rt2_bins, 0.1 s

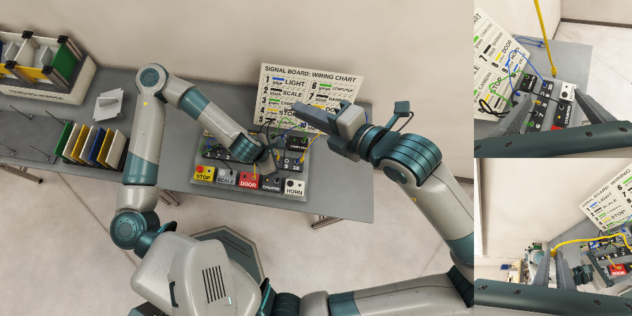R 506 -20 608, 31 81 -50, -1 -53 -85, 13. L 514 -35 254, 39 -41 -82, -73 -69 0, 100. Base. Camera 150 -53 1157, 30 17 -94, 50 -87 0

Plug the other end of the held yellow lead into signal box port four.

0 128 128 128 128 128 128 255 128 128 128 128 128 128 56 128 128 128
